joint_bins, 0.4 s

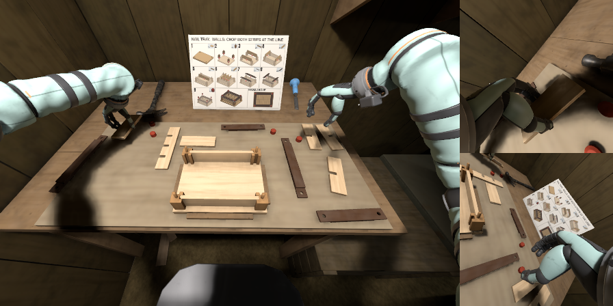R joints 54 59 -10 110 109 -113 51, 515 -246 182, -1 1 -100, 86 51 0, 40, tips 12 13 105, 20 65 106, 5 66 106. L joints 93 62 -89 70 110 -112 151, 604 398 71, -2 -8 -100, -6 -99 8, 44, tips 13 -9 105, 20 -66 105, 6 -66 105. Torso joints 225. Base. Head 1 42. Camera 153 1 464, 64 1 -77, 1 -100 0

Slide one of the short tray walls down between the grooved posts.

146 100 123 120 140 136 116 127 128 128 128 128 128 128 128 128 128 140 147 141 168 182 124 141 93 128 128 128 128 128 128 128 128 128 127 128 128 128 128 128
